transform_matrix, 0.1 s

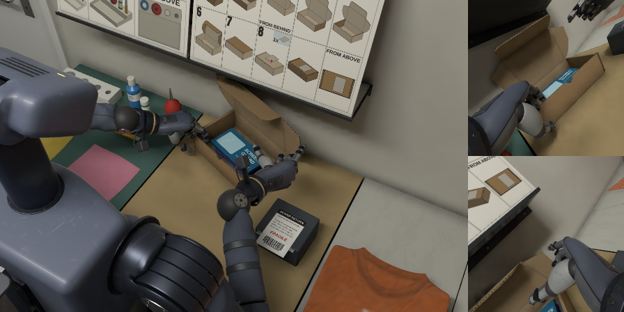R 581 -144 187, 86 46 -21, 47 -88 0, 71, tips 15 -12 123, 15 105 124, 6 43 74, -10 40 66, -21 39 59. L 591 113 52, 26 -34 -90, -69 59 -42, 24, tips 14 -20 124, 15 -74 126, 7 -43 75, -10 -40 66, -21 -39 60. Base. Camera -189 -482 1135, 56 34 -76, 50 -87 -2
right matrix: 0.186 0.468 0.864 0.581 0.099 -0.884 0.457 -0.144 0.977 0.001 -0.211 0.187; gripper: 0.071; thumb: 0.015 -0.012 0.123; index: 0.015 0.105 0.124; middle: 0.006 0.043 0.074; ring: -0.010 0.040 0.066; little: -0.021 0.039 0.059
left matrix: -0.677 -0.687 0.264 0.591 -0.732 0.590 -0.342 0.113 0.079 -0.425 -0.902 0.052; gripper: 0.024; thumb: 0.014 -0.020 0.124; index: 0.015 -0.074 0.126; middle: 0.007 -0.043 0.075; ring: -0.010 -0.040 0.066; little: -0.021 -0.039 0.060
base: 0.000 0.000 0.000

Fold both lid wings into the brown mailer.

right matrix: 0.188 0.466 0.865 0.581 0.100 -0.885 0.455 -0.144 0.977 0.000 -0.213 0.187; index: 0.015 0.104 0.124; little: -0.021 0.040 0.059
left matrix: -0.676 -0.688 0.264 0.584 -0.732 0.589 -0.342 0.112 0.080 -0.424 -0.902 0.052; thumb: 0.015 -0.020 0.124; index: 0.015 -0.074 0.125; middle: 0.007 -0.043 0.074
